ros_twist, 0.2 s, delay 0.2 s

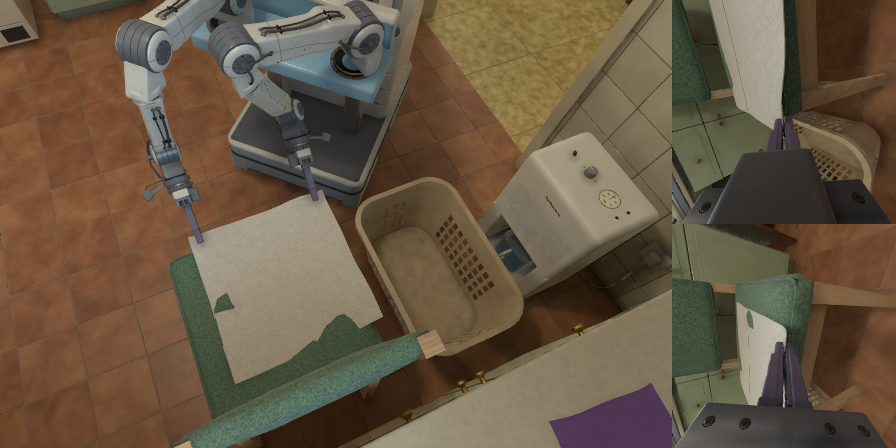R 826 -45 498, 60 60 -53, -37 -37 -85, 2. L 589 193 499, 61 55 -57, -42 -38 -82, 2. Camera 1167 431 1606, -42 -12 -90, -36 93 4

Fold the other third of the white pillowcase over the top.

right_twist: {linear: {x: -0.001, y: -0.001, z: 0.005}, angular: {x: 0.00, y: 0.00, z: 0.00}}
right_gripper: {position: 0.000}
left_twist: {linear: {x: -0.002, y: -0.002, z: 0.007}, angular: {x: 0.00, y: 0.00, z: 0.00}}
left_gripper: {position: 0.000}
